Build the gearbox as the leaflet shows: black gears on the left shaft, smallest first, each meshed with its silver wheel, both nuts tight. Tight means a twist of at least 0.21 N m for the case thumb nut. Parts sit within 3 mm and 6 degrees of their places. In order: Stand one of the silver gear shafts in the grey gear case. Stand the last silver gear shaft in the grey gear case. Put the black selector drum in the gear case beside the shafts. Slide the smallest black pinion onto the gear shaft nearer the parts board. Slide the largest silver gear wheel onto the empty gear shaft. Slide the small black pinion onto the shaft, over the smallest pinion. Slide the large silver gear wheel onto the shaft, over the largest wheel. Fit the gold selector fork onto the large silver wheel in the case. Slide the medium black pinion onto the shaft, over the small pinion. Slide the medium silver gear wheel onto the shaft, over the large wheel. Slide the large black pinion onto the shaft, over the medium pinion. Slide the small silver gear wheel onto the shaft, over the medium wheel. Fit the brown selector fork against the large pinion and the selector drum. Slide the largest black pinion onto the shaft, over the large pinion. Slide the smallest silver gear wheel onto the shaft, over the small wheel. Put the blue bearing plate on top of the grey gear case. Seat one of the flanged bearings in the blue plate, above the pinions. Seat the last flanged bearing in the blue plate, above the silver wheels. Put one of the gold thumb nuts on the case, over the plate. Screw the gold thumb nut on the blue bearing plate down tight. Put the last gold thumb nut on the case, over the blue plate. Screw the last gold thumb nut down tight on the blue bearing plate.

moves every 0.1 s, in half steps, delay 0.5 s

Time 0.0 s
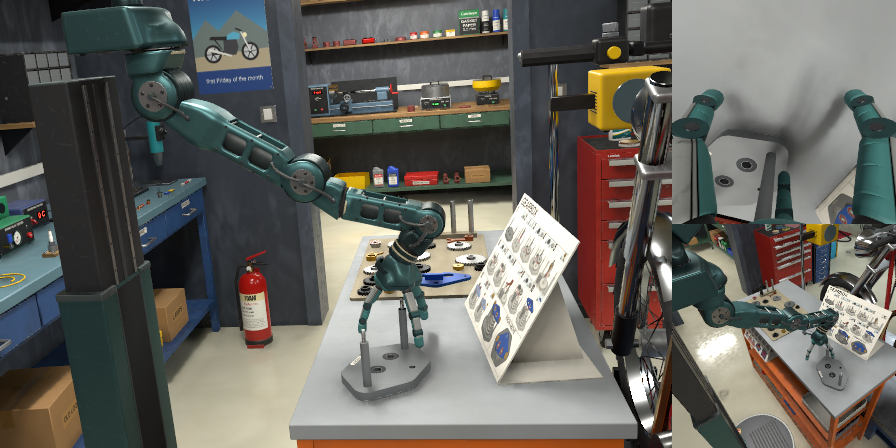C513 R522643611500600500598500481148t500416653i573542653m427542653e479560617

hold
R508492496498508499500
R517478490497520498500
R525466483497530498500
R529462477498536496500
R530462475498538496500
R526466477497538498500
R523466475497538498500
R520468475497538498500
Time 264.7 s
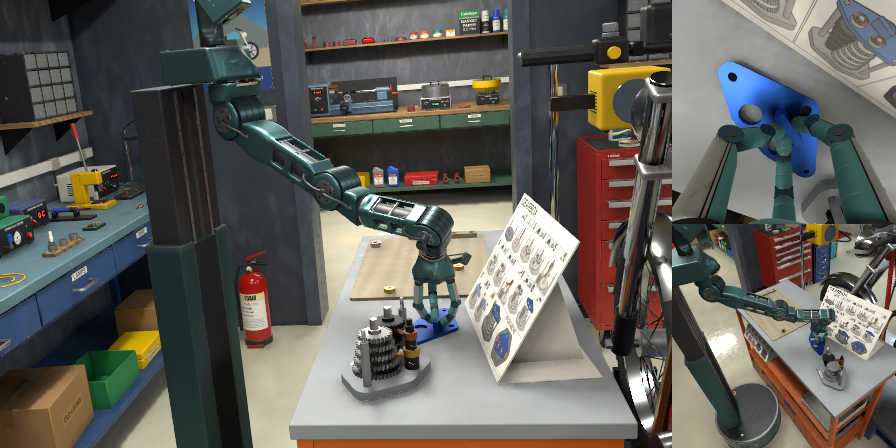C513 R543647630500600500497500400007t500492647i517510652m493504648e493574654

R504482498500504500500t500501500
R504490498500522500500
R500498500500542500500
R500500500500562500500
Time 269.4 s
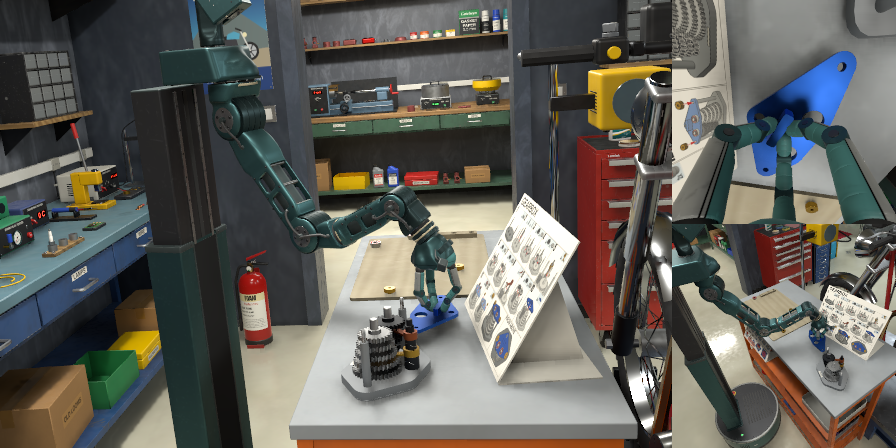C513 R542639629500600500409500542009t500482653i509505650m491505650e476604674

R508422421497500500500i484487488m516486487
R498422422i485487488m515486487
R484428419497502500500i486487488m515486487
R473436418497504500500t500528483i486487488m514486487
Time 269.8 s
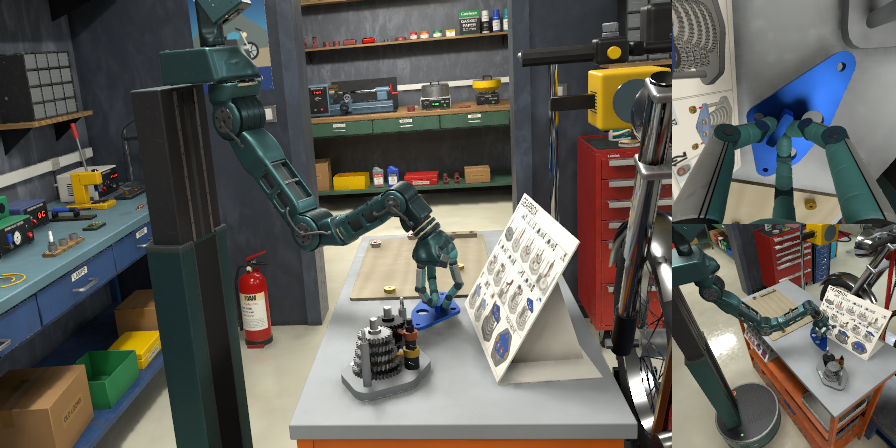C513 R543635626500600500409500541008t500482653i509505649m492505649e478601671

R457454424497504498500i486487488m514486487
R441472428497504498500i487487489m514485488
R425488430497504500500i487487489m514485488
R416494432497504500500i487487489m513485488
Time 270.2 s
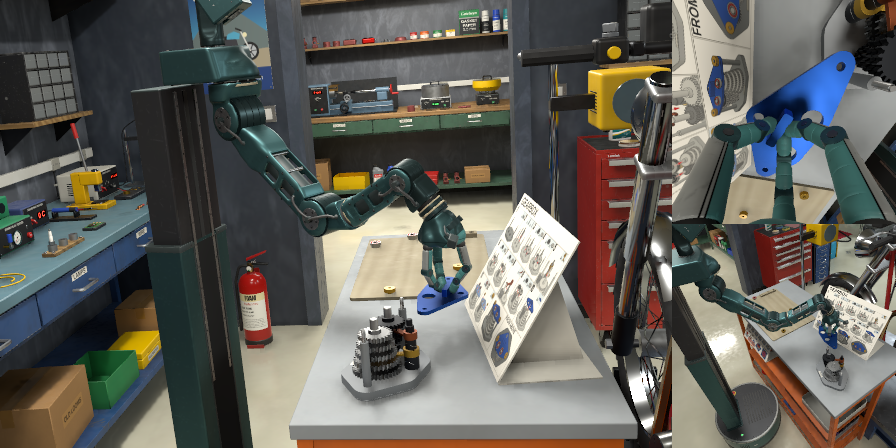C513 R545620609500600499409500541007t500482653i508505649m492504649e484588659

R419504438497504500500i487487489m513485488
R427510447499504502500i488487489m513485488
R449514465500504500500i488487490m513485489
R469514478t500529482i488486490m512485488
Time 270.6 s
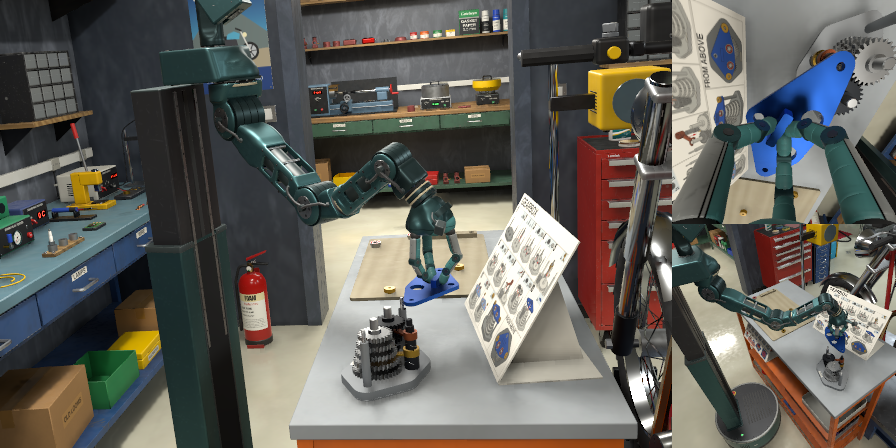C513 R536611592500600498410501543007t500482653i508505649m492504649e482581648

R486508492i489486490m512485488
Ri489486490m512484488
Ri489486491m512484489
Ri490486491m511484489
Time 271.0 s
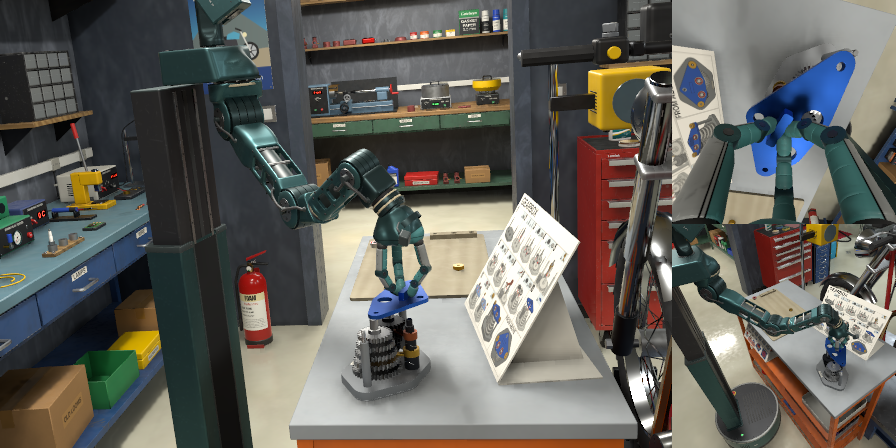C513 R519611579500600496411501546007t500482653i508505649m492504649e473580641

R500498500i490486491m511484489
R500500500499500502500i490486491m511484489
R500502500499500504500i491486491m511484489
R500506503t500530481i491486491m510484489
